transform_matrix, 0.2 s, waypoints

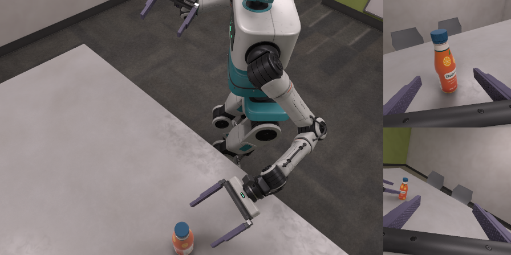R 395 94 457, 40 89 -23, 91 -35 23, 128. L 227 658 133, 79 46 -41, 50 -87 0, 128. Camera 254 897 996, 3 -57 -82, -100 -5 0
right matrix: -0.126 0.909 0.396 0.395 0.299 -0.346 0.889 0.094 0.946 0.230 -0.228 0.457; gripper: 0.128
left matrix: 0.355 0.497 0.792 0.227 0.200 -0.868 0.455 0.658 0.913 -0.003 -0.407 0.133; gripper: 0.128

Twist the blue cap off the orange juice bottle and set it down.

left matrix: 0.355 0.497 0.792 0.241 0.200 -0.868 0.455 0.670 0.913 -0.003 -0.407 0.121
